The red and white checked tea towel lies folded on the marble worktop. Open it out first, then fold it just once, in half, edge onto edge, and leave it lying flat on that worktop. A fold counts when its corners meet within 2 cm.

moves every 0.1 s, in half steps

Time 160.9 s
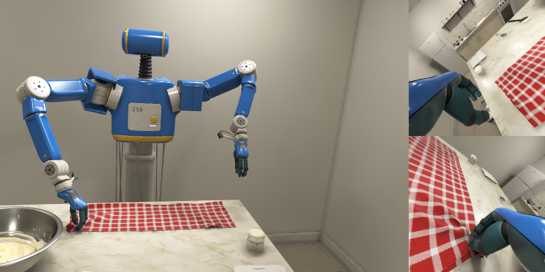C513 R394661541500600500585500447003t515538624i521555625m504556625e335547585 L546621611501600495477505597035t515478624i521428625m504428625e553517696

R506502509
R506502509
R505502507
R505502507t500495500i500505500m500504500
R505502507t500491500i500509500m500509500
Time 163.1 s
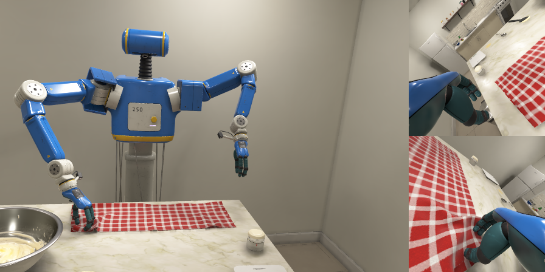C513 R397661544500600500585500447043t515518624i521576625m504576625e331551587 L546621611501600495477505597035t515478624i521428625m504428625e553517696

hold
Ri500503500
R496502501
hold
R494502499t500497500
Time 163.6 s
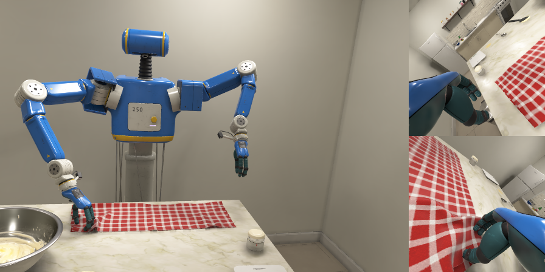C513 R397661543500600500585500447047t516516625i521578625m504577625e331551587 L546621611501600495477505597035t515478624i521428625m504428625e553517696

R492502499t500502500i500499500m500499500
R491502495t500508499i500495500m500497500
R489502494t500514498i500491499m500496499
R489502492t500514498i500491499m500495499
R487502492t500508499i500494499
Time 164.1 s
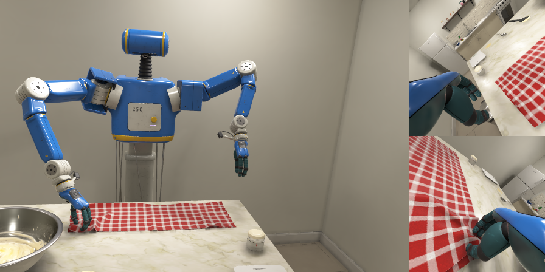C513 R395661542500600500585500447030t516527623i521571625m504573624e334548585 L546621611501600495477505597035t515478624i521428625m504428625e553517696

R489500492t500502500m500497500
R487500492t499498500i500499500
R486500490t499497501
R486500490i500501501
R489502492t500497501m500500501
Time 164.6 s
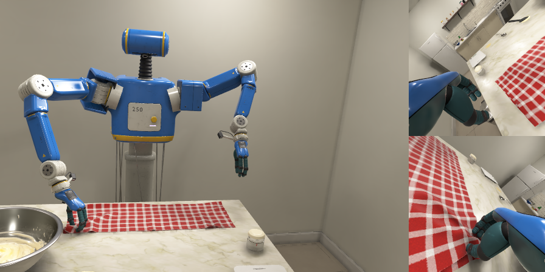C513 R392661540500600500585500447027t516528624i521569625m504570624e339544583 L546621611501600495477505597035t515478624i521428625m504428625e553517696

R491502495
R491502495m500499500
Rm500499500
hold
Rt499499500
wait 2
Rt499498500i500501500m500501500
R496502501t499494500i500505500m500505500
